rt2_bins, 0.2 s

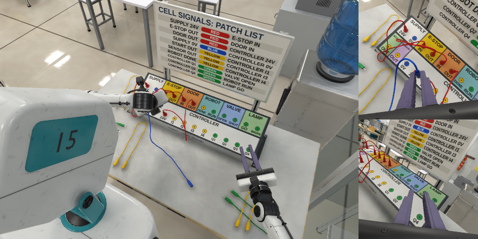R 571 -282 172, 85 49 -17, 52 -80 29, 23. L 586 128 205, 61 20 -77, 68 -63 37, 11. Base. Camera 15 -272 981, 55 29 -79, 47 -88 0

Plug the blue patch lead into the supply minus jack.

0 128 128 128 128 128 128 209 159 161 134 162 107 132 255 128 128 128
